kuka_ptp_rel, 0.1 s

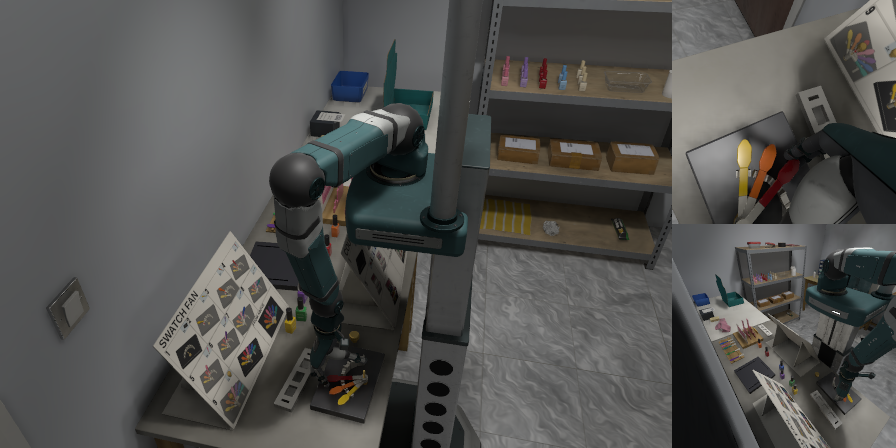R joints -66 76 120 -16 48, 136 255 75, -57 -19 -80, 76 25 -60, 96, tips 15 -12 123, 21 106 124, 4 107 125. Torso joints 935. Base. Camera -74 1110 1193, 20 -77 -60, -97 -23 -3

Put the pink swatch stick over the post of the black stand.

PTP_REL {A1 0.27, A2 0.24, A3 -0.43, A4 0.19, A5 -0.27}
